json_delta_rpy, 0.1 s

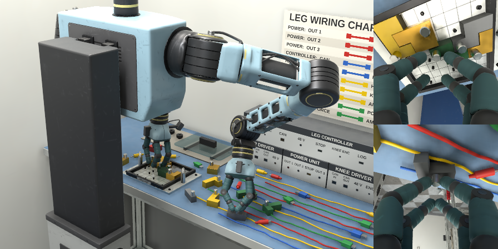R 215 -241 45, -45 -21 -86, 43 -90 -1, 10, tips 18 -12 131, 19 13 131, -19 6 132, -19 -8 131. L 277 117 50, -10 1 -100, -34 -94 3, 22, tips 19 18 131, 19 -20 131, -19 -16 131, -19 16 131. Base. Camera -854 -944 787, 72 59 -37, 64 -77 1

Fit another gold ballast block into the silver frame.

{"right": {"grip": 0.00, "thumb": {"thumb_x": 0.0, "thumb_y": 8.1, "thumb_z": -4.6}, "index": {"index_x": 0.0, "index_y": -12.0, "index_z": -7.6}, "middle": {"middle_x": 0.0, "middle_y": -11.7, "middle_z": -7.9}, "ring": {"ring_x": 0.0, "ring_y": 11.9, "ring_z": -7.9}}, "left": {"position": {"x": -1.2, "y": 7.1, "z": 10.5}, "rotation": {"roll": 0.0, "pitch": 0.0, "yaw": 2.8}, "grip": 0.17}}
